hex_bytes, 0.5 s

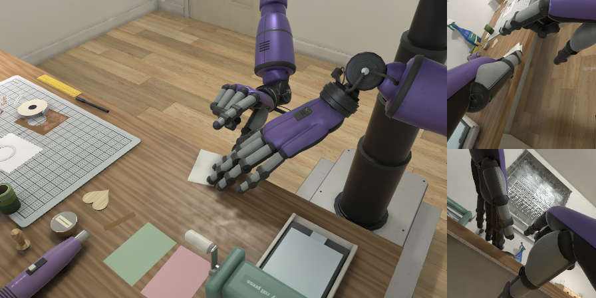R 13 682 788, -54 37 -76, -21 -93 -30, 122, tips 27 -19 216, 27 182 217, 10 77 130, -17 70 116, -37 68 105. L 159 713 678, 0 99 -15, 99 3 15, 52, tips 97 -182 130, 47 -251 171, 7 -269 178, -31 -253 170, -69 -212 153. Camera 1438, 0 67 74, 100 -1 0

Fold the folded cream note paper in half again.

80080080080080080046980080080080080080080080080080080080080080080080D803870800800800B128008008007FD7F67D8800800800800800800800800800
